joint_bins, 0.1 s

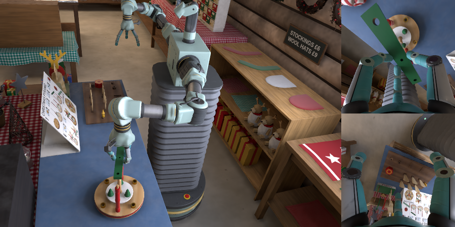R joints 126 77 -101 123 -120 134 88, 334 -389 339, 0 0 -100, 0 100 0, 142, tips 0 -82 147, 71 41 147, -71 41 147. L joints 118 81 -110 81 -129 120 -48, 401 612 265, 1 2 -100, 100 -10 1, 32, tips 0 29 147, 16 -12 145, -19 -12 145. Torso joints 456. Base. Camera 424 1394 1066, -20 -78 -59, -98 17 10

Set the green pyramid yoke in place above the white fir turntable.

128 128 128 128 128 128 128 255 128 128 128 128 128 128 128 128 128 126 128 128 128 129 126 129 31 128 128 128 128 128 128 128 128 128 128 128 128 128
